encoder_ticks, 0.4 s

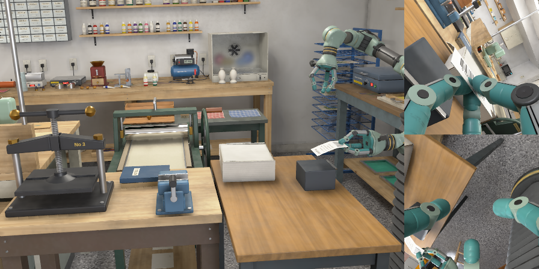R joints 135 57 -117 106 -91 89 19, 484 -276 278, 25 25 -93, -97 4 -25, 50, tips 0 -33 147, 29 16 147, -28 16 147. L joints 47 36 -77 133 0 -109 -68, 541 132 146, 100 0 0, 0 0 100, 0, tips 0 9 146, 6 -3 146, -6 -3 147. Torso joints 342. Base. Camera 1132 1608 622, -6 -96 -27, -100 7 -3
3589,2697,721,3258,1015,3063,2263,50,0,-33,147,29,16,147,-28,16,147,2582,2454,1175,3565,2050,809,1276,0,0,9,146,6,-3,146,-6,-3,147,342,0,0,2048

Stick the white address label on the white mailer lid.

3589,2697,721,3258,1015,3062,2263,50,0,-33,147,29,16,147,-28,17,147,2610,2364,1207,3545,2103,764,1231,0,0,-2,141,-6,4,138,8,5,138,342,0,0,2048
